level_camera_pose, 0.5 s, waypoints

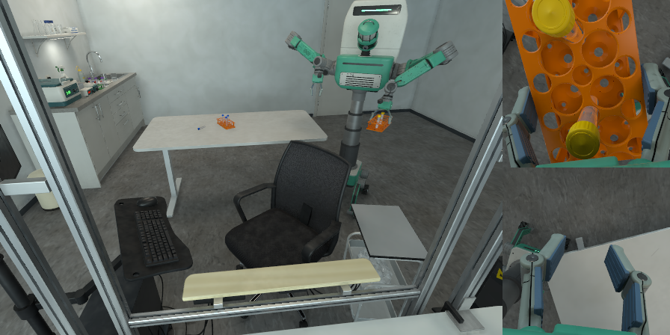R 454 471 1910, -10 95 -30, -94 0 33, 44. L 823 590 1643, -24 93 -29, -77 0 64, 97. Base. Camera 1607, -1 49 87, 100 2 0
R613618727490595470406500533044 L706648661476593471423500564097 B500500500

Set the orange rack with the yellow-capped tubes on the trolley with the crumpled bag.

R613618728490595470406500533044 L706647661476593471423500564088 B629573480
